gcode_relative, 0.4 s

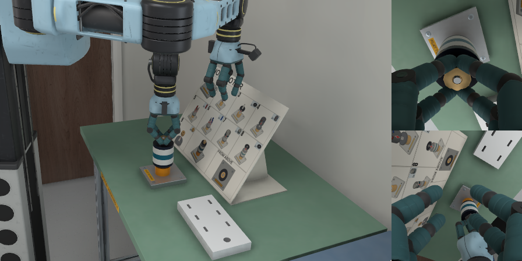R 479 -91 300, 0 0 -100, -66 -76 0, 28, tips 19 -22 131, 19 22 131, -19 22 131, -19 -21 131. L 329 -19 130, -1 0 -100, 100 -2 -1, 0, tips 19 6 129, 19 -7 130, -19 -7 129, -19 7 130. Base. Camera 307 -1137 677, 9 90 -42, 100 -8 5

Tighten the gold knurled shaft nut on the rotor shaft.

T1 G91 G1 X0.0 Y0.0 Z0.0 A0.0 B0.0 C0.0 S28.0
T2 G91 G1 X-0.2 Y-0.1 Z-0.1 A0.0 B-0.2 C-47.6 S0.0
T2 M100 (thumb) 0.0 3.1 2.2
T2 M100 (index) 0.0 -5.2 3.5
T2 M100 (middle) 0.0 -5.2 3.4
T2 M100 (ring) 0.0 5.3 3.7
